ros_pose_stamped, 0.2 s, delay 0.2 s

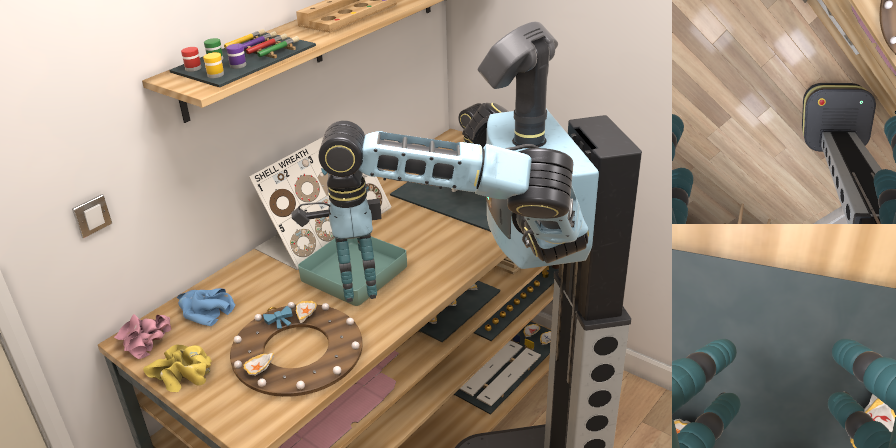R 26 -593 105, 1 0 -100, 78 -62 1, 54, tips 19 -35 131, 19 36 131, -19 36 131, -19 -36 131. L 451 356 525, 0 0 -100, 0 -100 0, 112, tips 19 66 131, 19 -66 131, -19 -66 131, -19 66 131. Base. Camera 495 1372 1242, -2 -85 -53, -99 8 -10
right_pose: {position: {x: 0.0260, y: -0.5925, z: 0.1048}, orientation: {x: 0.900, y: 0.436, z: 0.004, w: 0.003}}
right_gripper: {position: 0.0544}
right_thumb: {thumb_x: 0.0189, thumb_y: -0.0351, thumb_z: 0.1311}
right_index: {index_x: 0.0186, index_y: 0.0355, index_z: 0.1305}
right_middle: {middle_x: -0.0186, middle_y: 0.0358, middle_z: 0.1311}
right_ring: {ring_x: -0.0186, ring_y: -0.0359, ring_z: 0.1312}
left_pose: {position: {x: 0.4509, y: 0.3564, z: 0.5245}, orientation: {x: 1.000, y: 0.000, z: -0.001, w: 0.001}}
left_gripper: {position: 0.1117}
left_thumb: {thumb_x: 0.0186, thumb_y: 0.0661, thumb_z: 0.1310}
left_index: {index_x: 0.0186, index_y: -0.0661, index_z: 0.1310}
left_middle: {middle_x: -0.0186, middle_y: -0.0661, middle_z: 0.1310}
left_ring: {ring_x: -0.0186, ring_y: 0.0661, ring_z: 0.1310}
base: {forward: 0.0000, left: 0.0000, turn_left: 0.000}

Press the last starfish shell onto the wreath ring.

right_pose: {position: {x: -0.0905, y: -0.6199, z: 0.1018}, orientation: {x: 0.849, y: 0.529, z: 0.001, w: 0.003}}
right_gripper: {position: 0.0552}
right_thumb: {thumb_x: 0.0189, thumb_y: -0.0349, thumb_z: 0.1306}
right_index: {index_x: 0.0186, index_y: 0.0361, index_z: 0.1305}
right_middle: {middle_x: -0.0186, middle_y: 0.0355, middle_z: 0.1311}
right_ring: {ring_x: -0.0186, ring_y: -0.0357, ring_z: 0.1312}
left_pose: {position: {x: 0.4508, y: 0.3562, z: 0.5248}, orientation: {x: 1.000, y: 0.000, z: 0.000, w: 0.001}}
base: {forward: -0.0001, left: -0.0001, turn_left: 0.000}
